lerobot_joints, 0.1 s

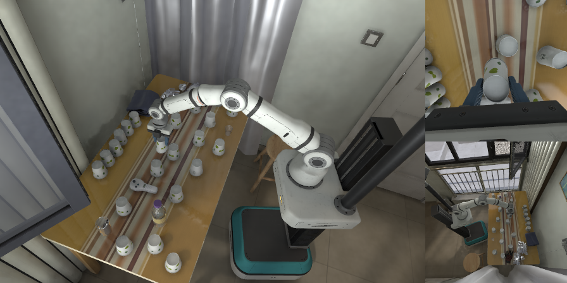R joints 19 61 67 0 52 -91, 706 -215 177, 0 1 -100, -95 31 0, 47. Torso joints 614. Base. Camera 564 649 1297, -8 -61 -79, -100 1 9
{"j1.pos": 18.5, "j2.pos": 60.6, "j3.pos": 67.5, "j4.pos": 0.4, "j5.pos": 52.1, "j6.pos": -90.9, "grip.pos": 43, "t1.pos": 614.3, "forward.pos": 0.0, "left.pos": 0.0, "turn_left.pos": 0.0}

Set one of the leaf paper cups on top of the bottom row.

{"j1.pos": 18.5, "j2.pos": 60.7, "j3.pos": 67.3, "j4.pos": 0.4, "j5.pos": 52.2, "j6.pos": -90.9, "grip.pos": 42, "t1.pos": 614.3, "forward.pos": 20.1, "left.pos": 0.0, "turn_left.pos": 0.0}
